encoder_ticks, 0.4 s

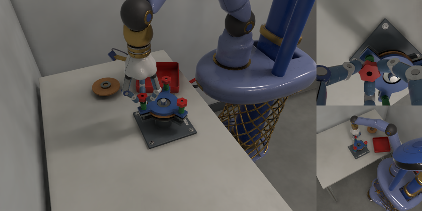R joints -7 31 25 82 -13 70 -158, 524 210 151, 0 0 -100, -98 -21 0, 26, tips 0 -21 145, 19 10 145, -17 11 145. Torso joints 498. Camera 673 758 647, -25 -68 -69, -94 35 -1
1963,2398,2332,2984,1895,2843,249,26,0,-21,145,19,10,145,-17,11,145,498

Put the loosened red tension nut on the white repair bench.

1969,2392,2342,2968,1894,2866,211,11,0,-12,141,6,1,138,-4,5,139,498
